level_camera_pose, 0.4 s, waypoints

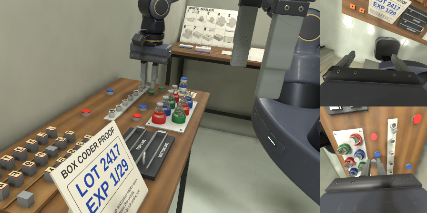R -13 258 795, 0 100 5, -96 -1 29, 18. L 108 70 301, 0 100 0, 4 0 100, 110. Camera 353, 3 38 92, 100 -9 0
R497564449500600505404499529018 L527518325500600500504500600110

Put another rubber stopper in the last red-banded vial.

R512565449492597476404499529015
